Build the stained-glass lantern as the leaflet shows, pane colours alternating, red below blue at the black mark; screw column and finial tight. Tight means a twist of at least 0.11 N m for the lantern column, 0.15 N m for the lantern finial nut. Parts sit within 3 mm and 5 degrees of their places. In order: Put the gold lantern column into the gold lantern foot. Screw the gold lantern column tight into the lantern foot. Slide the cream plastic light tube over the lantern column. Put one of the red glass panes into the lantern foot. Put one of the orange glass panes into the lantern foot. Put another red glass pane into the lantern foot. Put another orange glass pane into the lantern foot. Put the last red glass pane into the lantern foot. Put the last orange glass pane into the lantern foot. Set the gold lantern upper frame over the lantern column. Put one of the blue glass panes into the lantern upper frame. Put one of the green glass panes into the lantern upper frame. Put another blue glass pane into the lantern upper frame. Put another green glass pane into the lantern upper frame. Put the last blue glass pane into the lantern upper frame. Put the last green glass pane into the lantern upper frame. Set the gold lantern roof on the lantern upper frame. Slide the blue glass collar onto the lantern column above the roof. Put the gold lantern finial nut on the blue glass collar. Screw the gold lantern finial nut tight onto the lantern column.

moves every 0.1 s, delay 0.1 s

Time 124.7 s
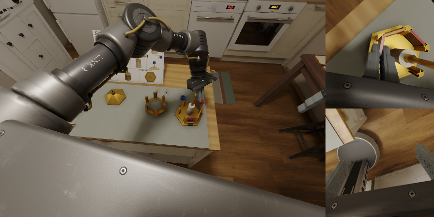C559 R617584295500600500597500474110e638490241 L552642347523588459414500450004e486551340 E515559

L499504501
L500505500
L500506499
L500505499
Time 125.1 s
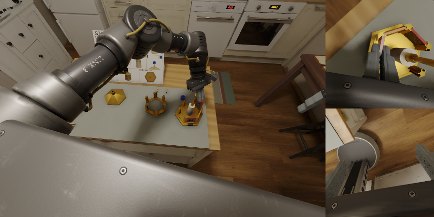C559 R617584295500600500597500474110e638490241 L552643347523588459414500450004e487552339 E515559

hold
L499501501
hold
L500500500
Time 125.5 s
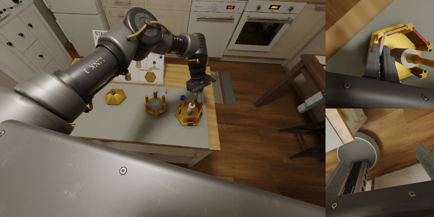C559 R617584295500600500597500474110e638490241 L552644347523588459414500450004e487553339 E515559

hold
L500505500
L500514500
L500522500
L500524500
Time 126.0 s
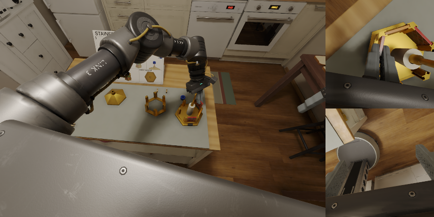C559 R617584295500600500597500474110e638490241 L552649347523588459414500450004e488557338 E515559

L500521500
L500514500
L500506500
hold
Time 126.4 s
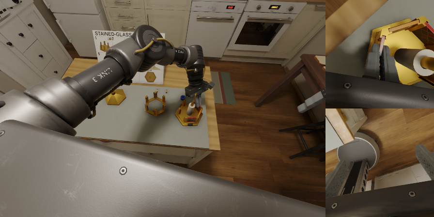C559 R617584295500600500597500474110e638490241 L552656347523588459414500450004e490562337 E515559

L500501500500500500515
L500501500500500500511
L500500500
hold
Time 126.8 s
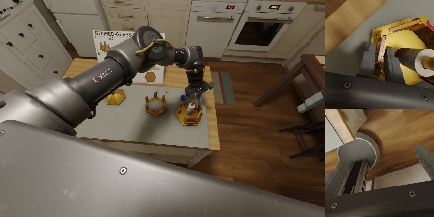C559 R617584295500600500597500474110e638490241 L552656347523588459414500450015e490562337 E515559

hold
hold
hold
L499490500
L498479501500499500500
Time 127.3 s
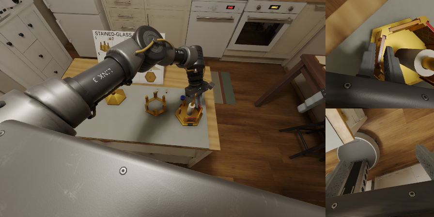C559 R617584295500600500597500474110e638490241 L552655347523588459414500450015e489561337 E515559

L491470503500493500500
L481466506500485500507
L466468511500477500500
L455475514500472499500
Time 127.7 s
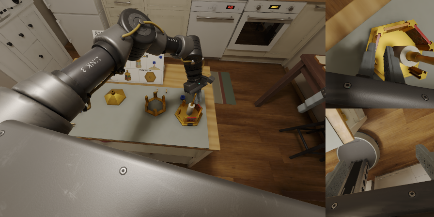C559 R617584295500600500597500474110e638490241 L547643349529589464422500438017e472551346 E515559

L449482515500468499500
L448486516499466500500
L449491516499466500500
L450494515499466500500
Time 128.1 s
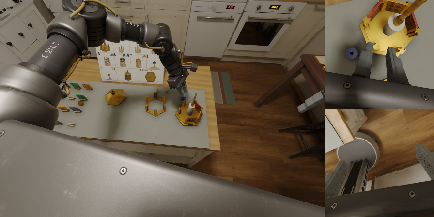C559 R617584295500600500597500474110e639490240 L527636355543588480458500409022e439549351 E515559

L451496515500465500500
L452496516500465500500
L452498516500465500500
L453498515500465500500e458498488
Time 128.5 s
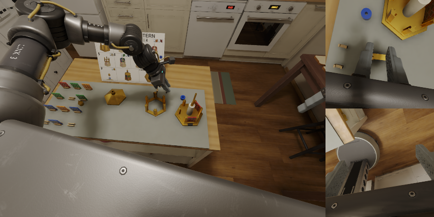C559 R617584295500600500597500474110e638490241 L504634363547588507513500401022e415551347 E515559

L454499514500465500500
L454500514500465500500
L454501514499465500500
L453501514499465500500
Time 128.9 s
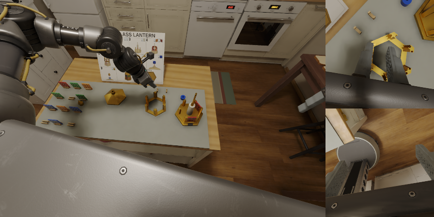C559 R617583295500600500597500474110e638490240 L484634369538588528560500420022e400550342 E515559

L453501514500465501500
L453501514500464501500e490493494
L454502513500464501500
L453502512500464501500
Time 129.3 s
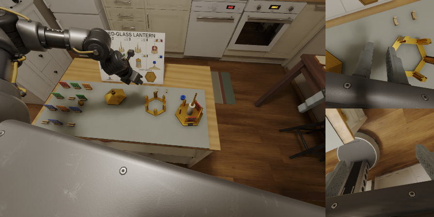C559 R617583295500600500597500474110e638490240 L468634374522588541588500453022e395548339 E515559

L452503511500465500500
L451504511500465500500
L450505511500465501500
L451504511500464501500e504496503
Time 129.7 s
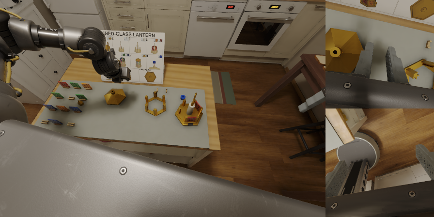C559 R617583295500600500597500474110e638490240 L448635379500588547600499502022e392548338 E515559

L450504510500464501500
L450505509500464501500
L448507509499464501500e504496502
L447507509499465500500e504493503
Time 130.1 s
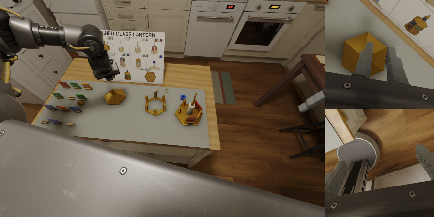C559 R617583295500600500597500474110e638489240 L426637383476588541586500551022e393547338 E515559

L446508510500465500500
L444509510500465501500
L444511509500466501500
L446513509500468500500
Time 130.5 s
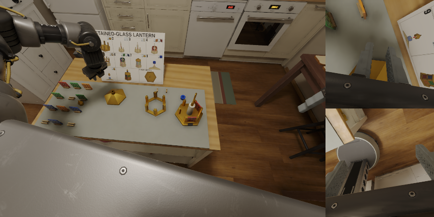C559 R617583295500600500597500474110e638490240 L404641387460588523551500586022e393549338 E515559

L450516508500473500500
L457517507500478500500
L471516505500484501500
L485513503500491501500
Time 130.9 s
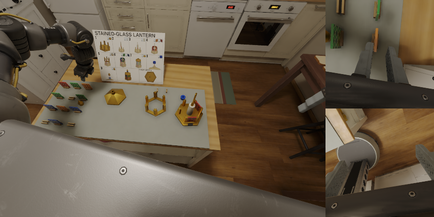C559 R617583295500600500597500474110e638490240 L384648390454589507515500599022e396556339 E515559

L496507501500496500500
L500502500501499500500
hold
hold
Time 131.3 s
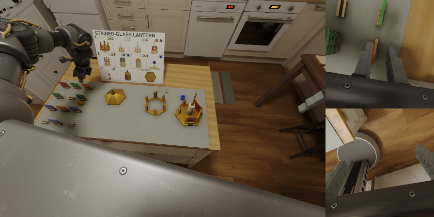C559 R617583295500600500597500474110e638490240 L382650391453588504509500600022e397558340 E515559

L500500500
L501505499
L502512496
L502518495
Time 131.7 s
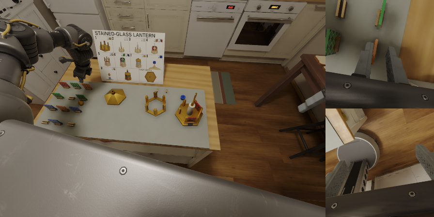C559 R617583295500600500597500474110e638490240 L382652391453588505510500600022e397559340 E515559

L501521497
L501519499
L501512500
L500505500
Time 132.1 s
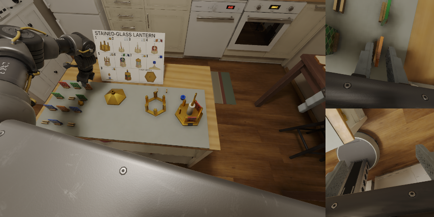C559 R617583295500600500597500474110e638490240 L383660389453588505510500600022e399563340 E515559

L500502499
hold
hold
L500500500499500500478
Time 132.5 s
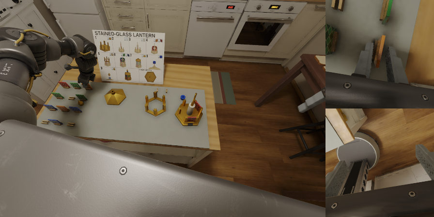C559 R617583295500600500597500474110e638490240 L383661389453588505510500600022e399564340 E515559

hold
L500500500500500500500
hold
hold
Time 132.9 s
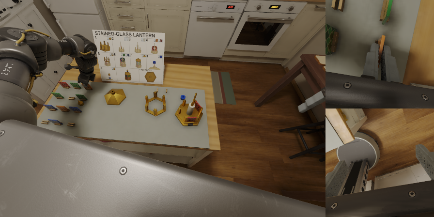C559 R617583295500600500597500474110e638490240 L383661389453588504510500600004e399564340 E515559

hold
hold
hold
L500489500
L502479500500502500500e494484500
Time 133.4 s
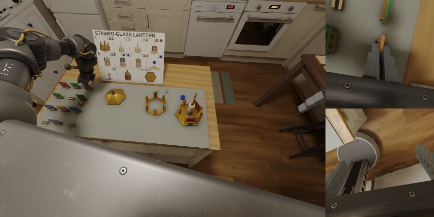C559 R617583295500600500597500474110e638490240 L383659389453588504510500600004e399563340 E515559

L512472498500507500500e490477498
L524472495500513500500e488476496
L539474493500519500500e490478496
L549478491500523500500e496481499
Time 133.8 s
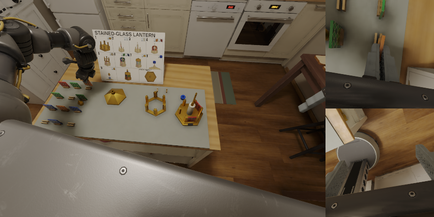C559 R617583295500600500597500474110e638490240 L392648388455588513527500596004e394553339 E515559

L555483490499527500500
L557486489499529500500
L559488489500531500500
L559489489500533500500
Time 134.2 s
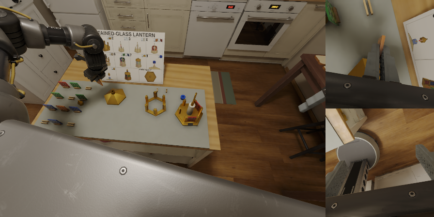C559 R617583295500600500597500474110e638489240 L415641383463588530563500578004e396548339 E515559

L560491489499535500500
L560491489499536500500e512493506
L561492489500536499500e512493506
L560493489500536499500e512495506
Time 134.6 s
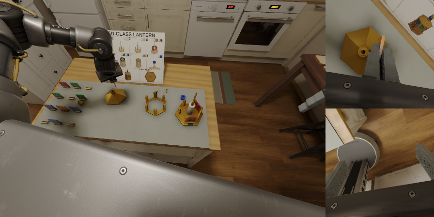C559 R617583295500600500597500474110e638490240 L443637378485588545595500531004e401546342 E515559

L559495488500536499500
L558495488500536500500
L558495487500536500500
L558496486499536499500
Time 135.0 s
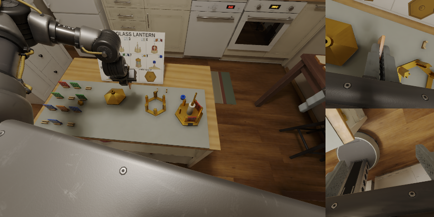C559 R617583295500600500597500474110e638489240 L464635373505588547599501487004e406545344 E515559

L560497486499537499500e512503505
L560497486500537499500e515503506
L561497485500537499500e520503508
L560498485500536499500e524503509
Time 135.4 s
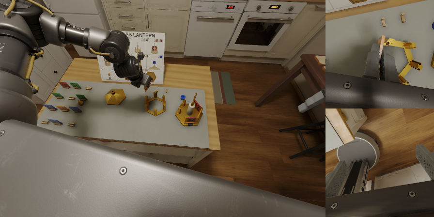C559 R617583295500600500597500474110e638490240 L489634367528588537579501439004e413547347 E515559

L561499485500535500500e531505509
L561500484500534500500e536505509
L560501484499532499500e539504508
L560501485499530499500
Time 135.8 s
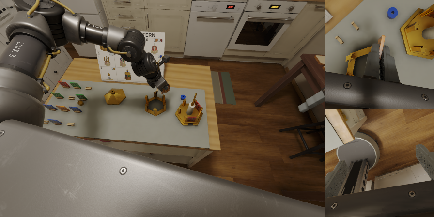C559 R617583295500600500597500474110e638489240 L514634360542589519541501409004e427548350 E515559

L559504486500527499500
L556506487500525500500
L546509490500519500500
L535510493500514500500
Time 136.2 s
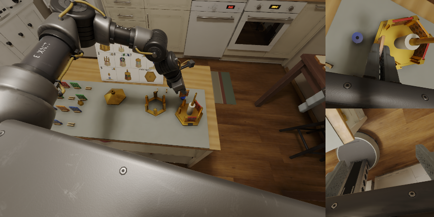C559 R617583295500600500597500474110e638489240 L536636355546589503507500400004e447551351 E515559

L519512496500508499500
L506511499
L499507500
hold
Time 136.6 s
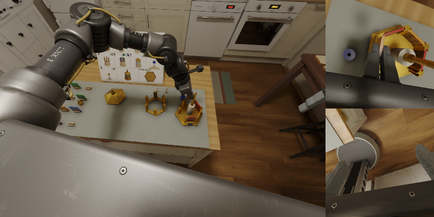C559 R617583295500600500597500474110e638490240 L541641354547588500499500400004e452554350 E515559

hold
hold
hold
L500501500
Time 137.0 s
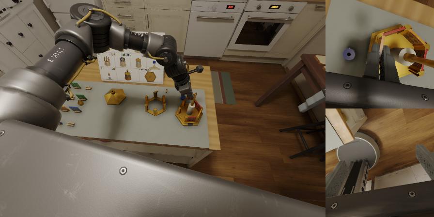C559 R617583295500600500597500474110e638490240 L541641354547588500500500400004e452554350 E515559

L500502500
L500504500
L500505500
L500506500
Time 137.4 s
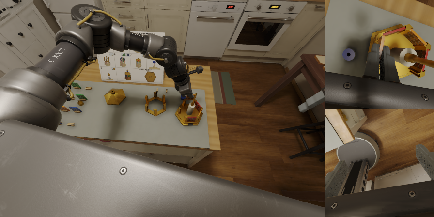C559 R617583295500600500597500474110e638490240 L541642354547588500500500400004e452555350 E515559

L500505500
hold
hold
L500500500
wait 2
L500509500
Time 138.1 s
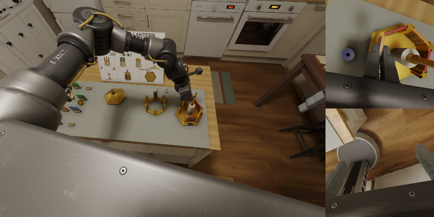C559 R617583295500600500597500474110e638490240 L541644354547588500500500400004e452556350 E515559

L500519500
L500525500
L500523500
L500517500
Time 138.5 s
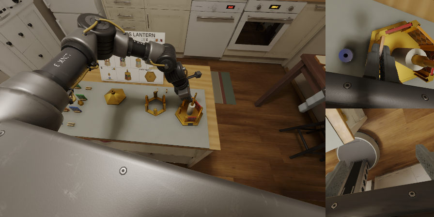C559 R617583295500600500597500474110e638490240 L541653354547588500500500400004e454563349 E515559

L500510500
hold
L500501500500500500514
L500500500500500500511
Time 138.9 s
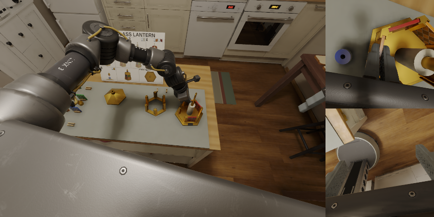C559 R617583295500600500597500474110e638490240 L541655354547588500500500400004e454565349 E515559

hold
hold
hold
hold
L499490500
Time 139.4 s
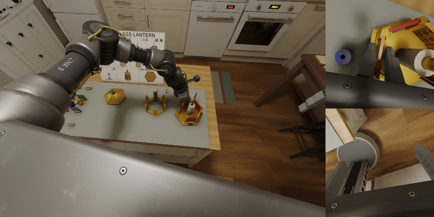C559 R617583295500600500597500474110e638490240 L541655354547588500500500400015e454565349 E515559

L498479500500499500500
L490469503500495500500e487477504
L479468505500490501507e477475504
L465471509500485500500e465476504
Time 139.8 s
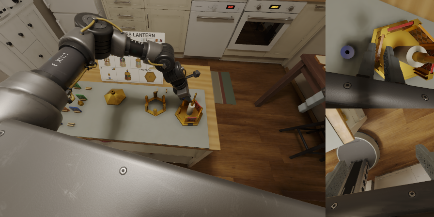C559 R617584295500600500597500474110e638490241 L537645355547588503507500400015e448558350 E515559

L453478511500482500500e454483502
L446483513500480500500e450487499
L444486514500479500500
L443492513499478500500
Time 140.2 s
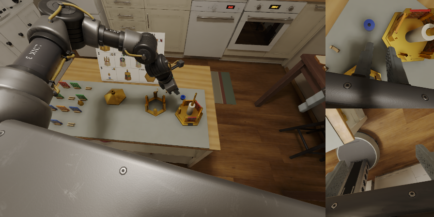C559 R617583295500600500597500474110e638490240 L517637360544588516534500406022e429551350 E515559

L443493513500476500500
L443494514500475501500
L443496514500474501500
L441497514500473500500e463493487
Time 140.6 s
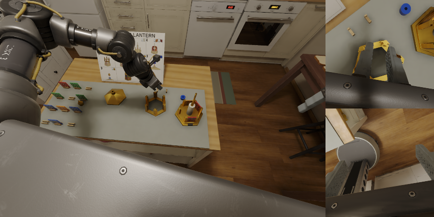C559 R617583295500600500597500474110e638490240 L493634366535588531565500424022e410549346 E515559

L441498513500473500500e467491488
L440499513500472500500
L441499513500471501500
L440501513500470501500
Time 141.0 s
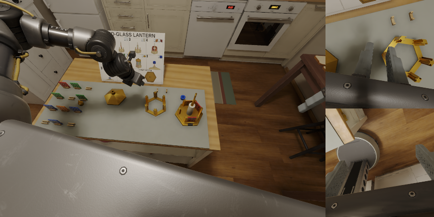C559 R617583295500600500597500474110e638490240 L468634372521588542590500456022e397547340 E515559

L441500513500470500500
L441501512500470500500
L440501512500470501500e483497488
L440502511500470501500e486496491
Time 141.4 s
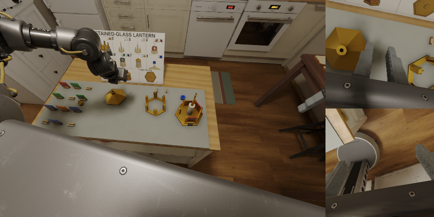C559 R617583295500600500597500474110e638490240 L443634377502588547600500497022e387546334 E515559

L440503511500470501500e487497490
L441503511500471500500e487498491
L440504510499471500500e487501490
L440503510500471501500
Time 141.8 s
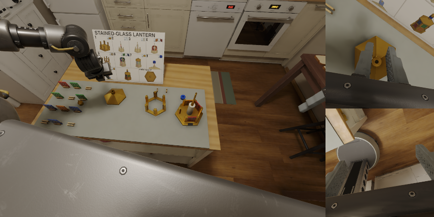C559 R617583295500600500597500474110e638490240 L415636382480589542590500543022e381546330 E515559

L441505509500472501500
L441506509500472501500
L442506509500472500500
L443506509500474500500
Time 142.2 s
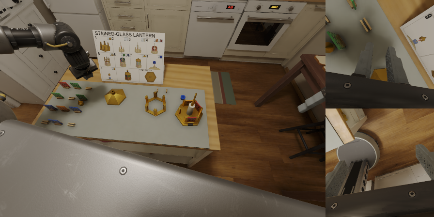C559 R617583295500600500597500474110e638490240 L394638385467589532570500572022e378548327 E515559

L442507508500475501500e501504500
L442508508500476501500e504505502
L443509509501477501500e506506506
L445510509501478500500
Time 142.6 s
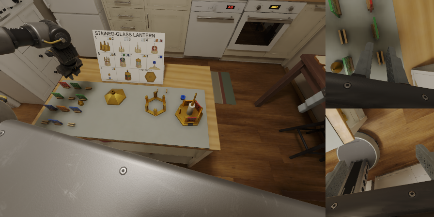C559 R617583295500600500597500474110e638490240 L370641389457589519540500591022e379550328 E515559

L446512509500480500500
L451514509500483500500
L457516507500486501500
L471515505500490501500
